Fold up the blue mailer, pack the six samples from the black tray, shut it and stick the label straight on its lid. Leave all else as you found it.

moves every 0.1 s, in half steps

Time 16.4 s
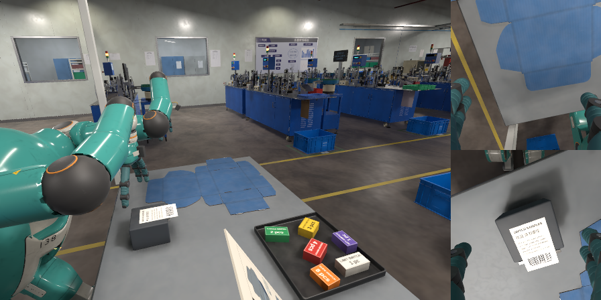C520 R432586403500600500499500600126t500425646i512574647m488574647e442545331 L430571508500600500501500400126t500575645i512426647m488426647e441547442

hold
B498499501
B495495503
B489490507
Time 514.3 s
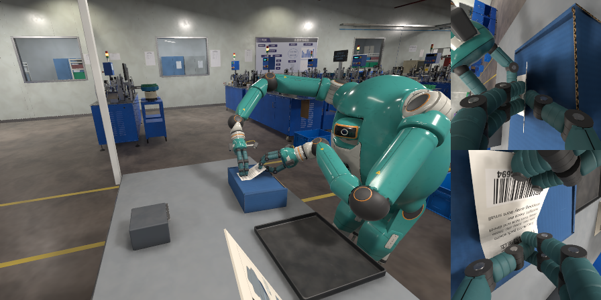C520 R516605470509577437511436424000t500501643i512503646m488502646e555522553 L537601474414543527547588511000t500506645i512493646m488493646e594591385

R506482505
R506488505
R508492504t500498501i500499499m500499499
Rt500499501i500498499m500498499
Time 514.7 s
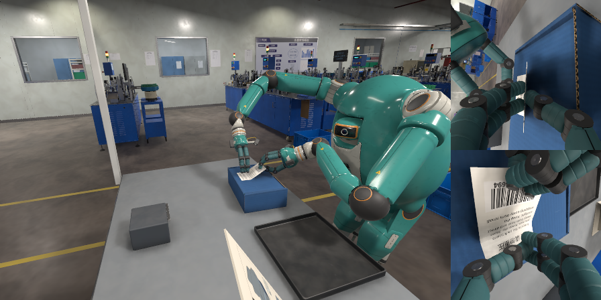C520 R518602471510577437511436424000t500500643i512503646m488503646e556519555 L537601474414543527547588511000t500506645i512493646m488493646e594591385

Rt500500501i500497499
Rm500497499
Rt500498501i500498499m500498499
Rt500496502i500500499m500500499
Rt500495502i500501500m500501500
Rt500498501i500498499m500498499
Rt500501499i500496498m500496498
Ri500495498m500495498
Rt500502499
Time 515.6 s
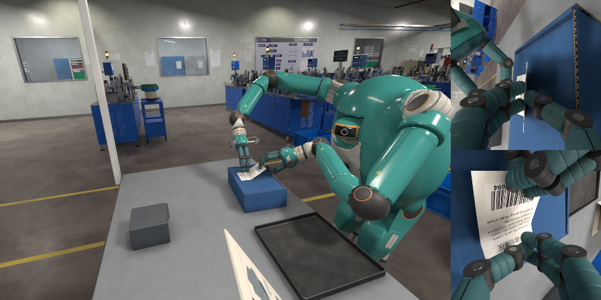C520 R518602471510577437511436424000t500501642i512502646m488502646e556519555 L537601474414543527547588511000t500506645i512493646m488493646e594591385

Rt500504498i500494497m500494497
hold
hold
Rt500505498i500494497m500494497
Ri500493497m500493497
hold
Rt500504498i500494497m500494497
Rt500502499i500496498m500496498
hold
hold
Rt500503499i500495498m500495498
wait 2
Rt500499501i500498499m500498499
Rt500497501i500500499m500500499
hold
Rt500499501i500498499m500498499
Rt500508495i500490495m500490495
Rt500510495i500489495m500489495
Rt500505498i500493497m500493497
Rt500505498
Rt500502499i500496498m500496498
Rt500499500i500498499m500498499
hold
Rt500502499i500496498m500496498
Rt500506497i500493496m500493496
Rt500507497m500492496
Rt500506497m500493496
Rt500506497i500493497
Rt500505498
Rt500506497
Rt500505498i500494497m500494497
Rt500503499i500495498m500495498
hold
Rt500501499i500497498m500497498
Rt500498501i500499499m500499499
Rt500499501i500498499m500498499
Rt500506497i500493496m500493496
Rm500493496
Rt500503499i500495498m500495498
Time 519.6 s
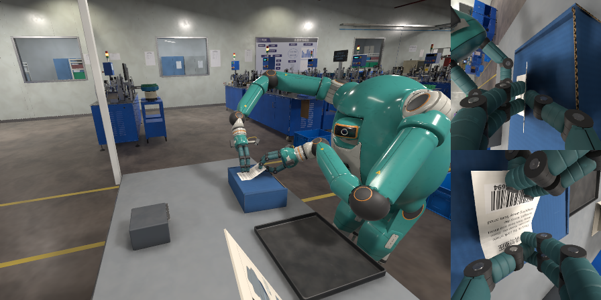C520 R518602471510577437511436424000t500501643i512502646m488502646e556519555 L537601474414543527547588511000t500506645i512493646m488493646e594591385

Rt500506497i500492497m500492497
Lt500493497m500504499
Rt500499500i500497498m500497498
Rt500496502i500501500m500501500
Rt500498501i500500499m500500499
Rt500505498i500494497m500494497
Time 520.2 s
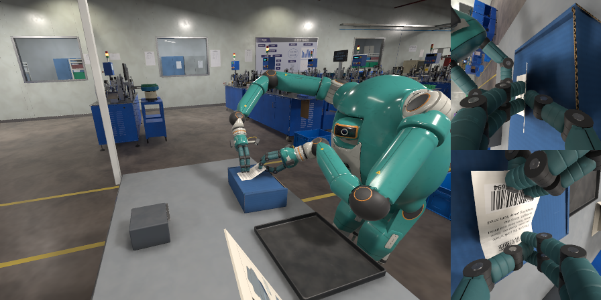C520 R518602471510577437511436424000t500501642i512502646m488502646e556519555 L537601474414543527547588511000t500506645i512493646m488493646e594591385

Rt500506497i500492496m500492496
Rt500506497
Rt500504498i500494497m500494497
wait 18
Lt500496498i500505498m500503499
Lt500499500i500501500m500501500
Lt500501500i500499500m500499500
Lt500503500i500497500m500497500
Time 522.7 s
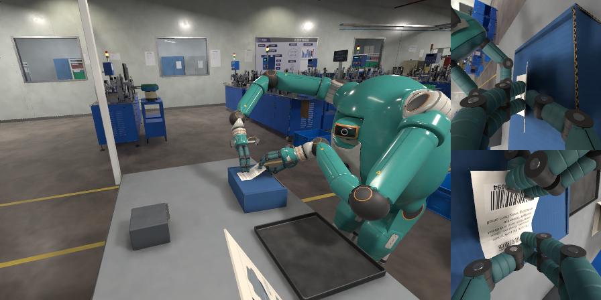C520 R518602471510577437511436424000t500501642i512502646m488502646e556519555 L537601474414543527547588511000t500507645i512492647m488493647e594591385

Lt500504500i500496500m500496500
Lt500504500i500496500m500496500
Lt500504500
hold
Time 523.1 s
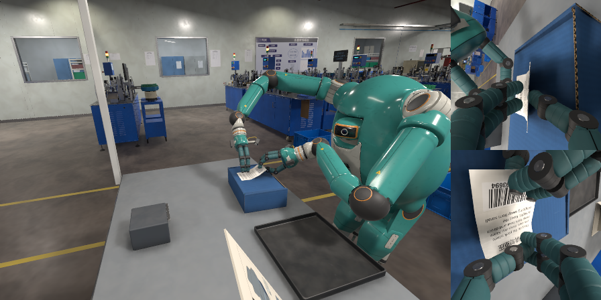C520 R518602471510577437511436424000t500501642i512502646m488502646e556519555 L537601474414543527547588511006t500511645i512488647m488489646e594591385

hold
hold
hold
hold
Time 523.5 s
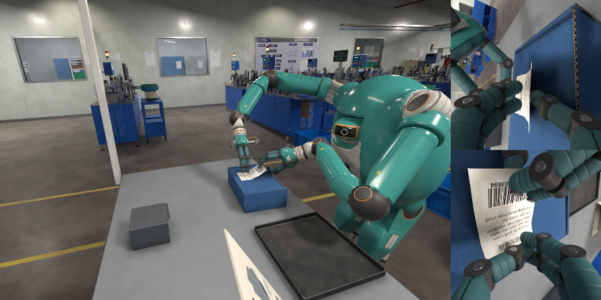C520 R518602471510577437511436424000t500501642i512502646m488502646e556519555 L537601474414543527547588511008t500513645i512488647m488488647e594591385

L504500499
R503498500 L513500500
L524498502t500499499e501502502
R506496501 L537492503e502504503
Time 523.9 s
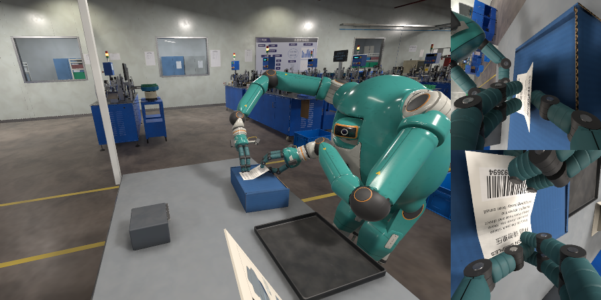C520 R518602471510577437511436424000t500501642i512502646m488502646e556518555 L540601474414543527547588511008t500513645i512488647m488488647e595591385

R508496501 L542490499t500500499i500499500m500499500e507508500
R508498501 L541490495t500501500e509508496
R508500501 L534490489498504504500t500503500i500498500m500498500
R508500501 L524492485497508510500t500503500m500498500
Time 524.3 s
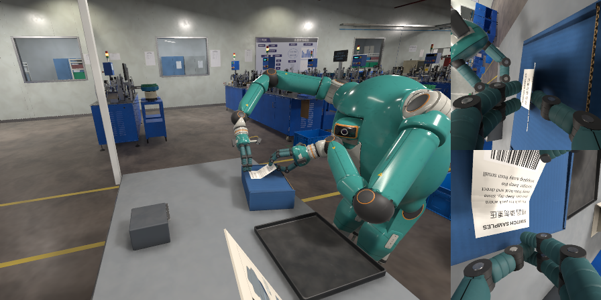C520 R520602471510577437511436424000t500501642i512502646m488502646e556517556 L548599472413541528545589509011t500515645i512487647m488487647e597593384

R508500501 L515492484497510512500t500504500i500497500m500497500
R508500501 L511494482495510514500t500504500
R508500501 L511494482495510514500t500505501i500497500m500496500
R508500501 L511494482495510514500
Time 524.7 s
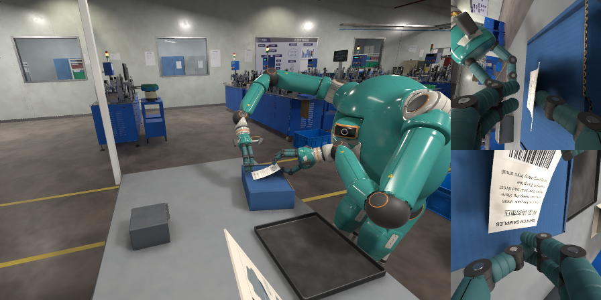C520 R522602471510577437511436424000t500501642i512502646m488502646e557517557 L551597468412533534537593504019t500520645i512484647m488484647e600590376

R510500503 L510494483495512514500t500504500i500497500m500496500
R508500504 L508496481495512514500t500503500m500498500
R507502502 L507496480495510514500t500504500i500496500m500497500e517476460
R507504500 L507498480495510514500
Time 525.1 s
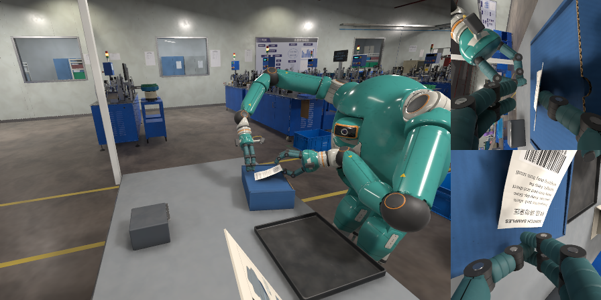C520 R524602472510577437511436424000t500501642i512502646m488502646e557516558 L553596464412526540527596497026t500524646i512481647m488480647e604586368

R508504501 L506498478495512514500t500503500i500496500m500497500
R507506502 L508500477497512512500
R506504501 L507498480497510512500t500502500m500498500
R506504501 L505500486497508510500
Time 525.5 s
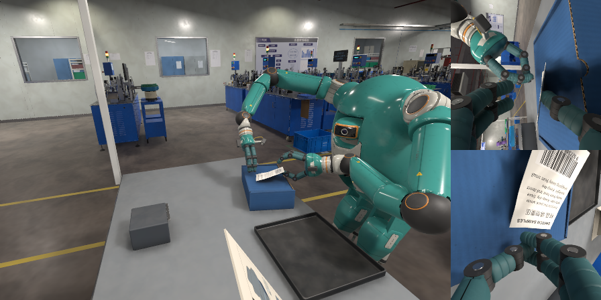C520 R525603472510577437511436424000t500501642i512502646m488502646e558516558 L554595460413519545518598493031t500526646i512478647m488478647e610581359

L503500490m500499500
L499500496498502501500t500499500
hold
L500500500t500498500
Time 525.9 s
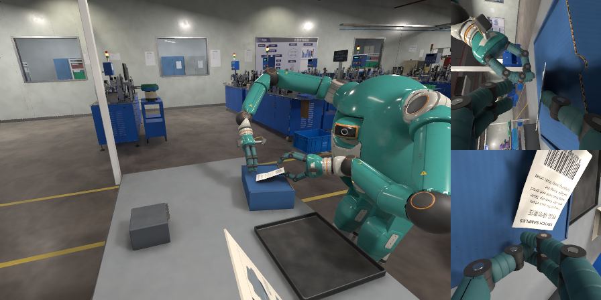C520 R525603472510577437511436424000t500501642i512502646m488502646e558516558 L555595459414518547516598491031t500526646i512477647m488477647e611580357

hold
hold
Lt500499500
hold
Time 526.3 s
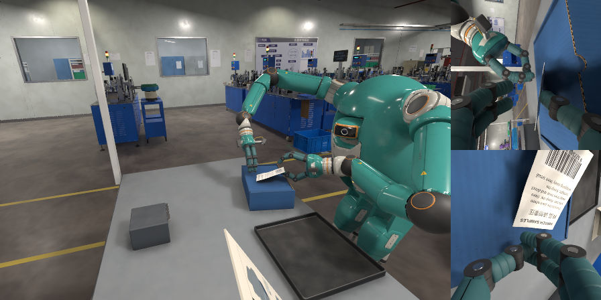C520 R525603472510577437511436424000t500501642i512502646m488502646e558516558 L555595459414518547516598491030t500524646i512477647m488477647e611580357

hold
Lt500499500
hold
hold
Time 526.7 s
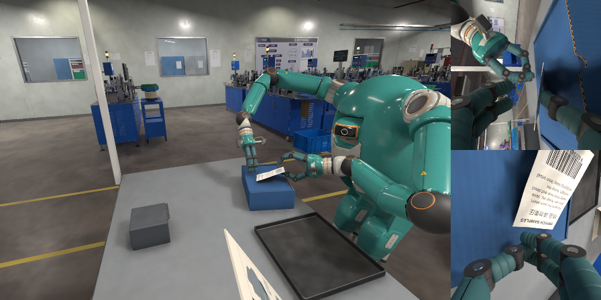C520 R525603472510577437511436424000t500501642i512502646m488502646e558516558 L555595459414518547516598491029t500524645i512477647m488477647e611580357

hold
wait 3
Lt500501500
hold
hold
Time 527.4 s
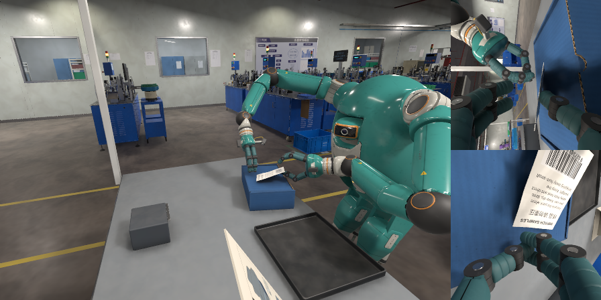C520 R525603472510577437511436424000t500501642i512502646m488502646e558516558 L555595459414518547516598491030t500524646i512477647m488477647e611580357

hold
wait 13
Lt500499500
hold
hold
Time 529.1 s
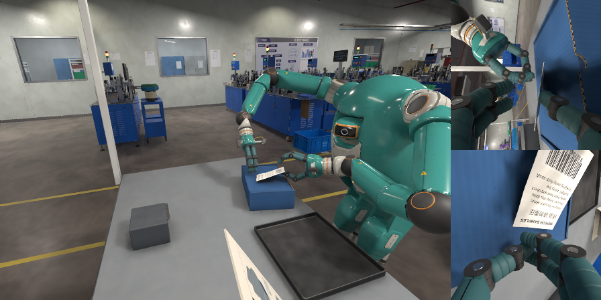C520 R525603472510577437511436424000t500501642i512502646m488502646e558516558 L555595459414518547516598491029t500524646i512477647m488477647e611580357

hold
hold
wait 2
Lt500501500
hold
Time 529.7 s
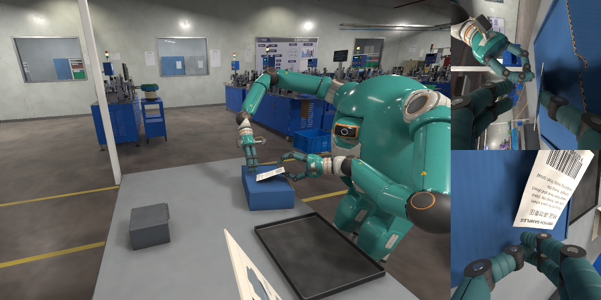C520 R525603472510577437511436424000t500501642i512502646m488502646e558516558 L555595459414518547516598491029t500524646i512477647m488477647e611580357

hold
Lt500500499
hold
hold
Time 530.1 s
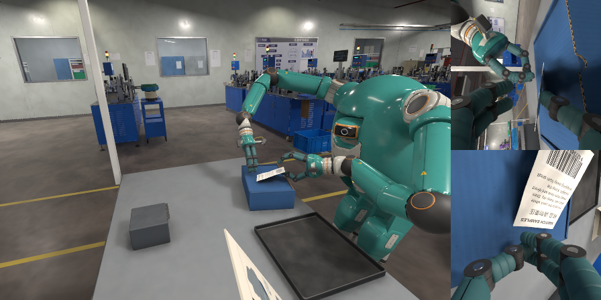C520 R525603472510577437511436424000t500501642i512502646m488502646e558516558 L555595459414518547516598491029t500524645i512477647m488477647e611580357

hold
hold
Lt500500501
hold
hold
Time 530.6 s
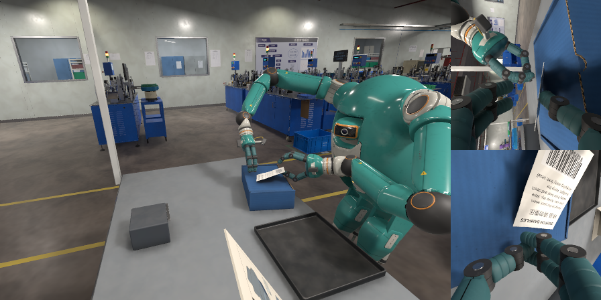C520 R525603472510577437511436424000t500501642i512502646m488502646e558516558 L555595459414518547516598491030t500524645i512477647m488477647e611580357

hold
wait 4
Lt500501500
hold
hold
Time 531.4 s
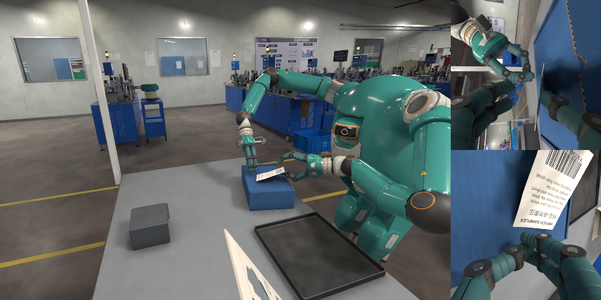C520 R525603472510577437511436424000t500501642i512502646m488502646e558516558 L555595459414518547516598491030t500525646i512477647m488477647e611580357

hold
hold
Lt500499500
hold
hold
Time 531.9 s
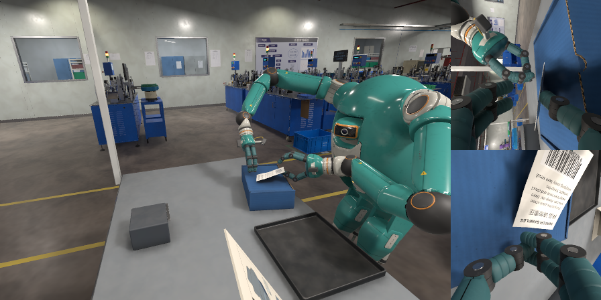C520 R525603472510577437511436424000t500501642i512502646m488502646e558516558 L555595459414518547516598491030t500524646i512477647m488477647e611580357

hold
hold
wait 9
L497500500
R497500500 L496500501 B498500500
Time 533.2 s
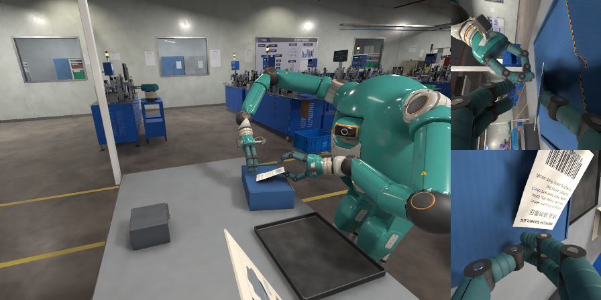C520 R525603472510577437511436424000t500501642i512502646m488502646e558516558 L555595459414518547516598491029t500524646i512477647m488477647e611580357

R492502499 L492500499 B496500500
R490500497 L490500500 B494500500
R486498498 L486500498 B493500500
R482500499 L483500498 B491500500
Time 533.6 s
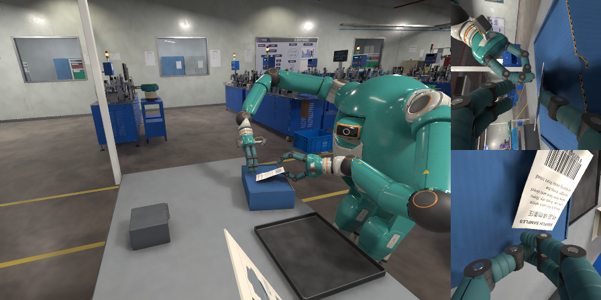C520 R525603472510577437511436424000t500501642i512502646m488502646e559517557 L554595459414518547516598491029t500524646i512477647m488477647e613579358

R479502498 L479500496e489490498 B489500500
R476500498 L476500498e487488500 B488500500
R473500498 L473500498e488488501 B487500500
R472498496 L472498496e488488501 B485500500
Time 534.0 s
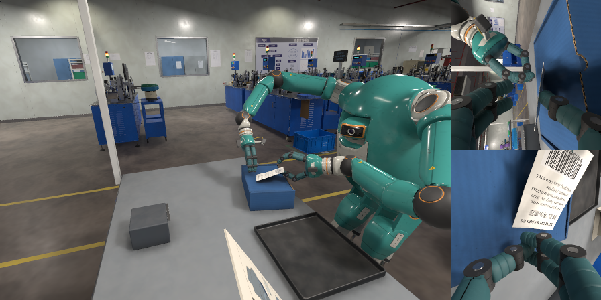C520 R525603472510577437511436424000t500501642i512502646m488502646e563519556 L554595459414518547516598491029t500524646i512477647m488477647e616577358

R470502497 L472500496e488490501 B484500500
R470498497 L470498497e490492503 B484500500
R469498495 L468498497e490490503 B484500500
R468502497 L468502497t500501500e490490503 B484500500
